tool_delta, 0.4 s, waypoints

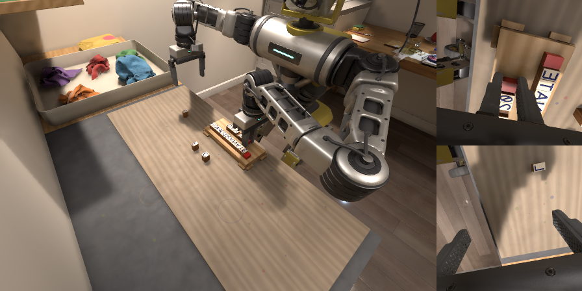R -105 380 713, 0 100 0, -78 0 -63, 110. L 107 465 458, 0 100 0, -78 0 -63, 19. Base. Camera 513, 1 73 68, 100 -2 0

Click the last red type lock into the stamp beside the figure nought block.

R500500500 L499500500500500500514 B500500500
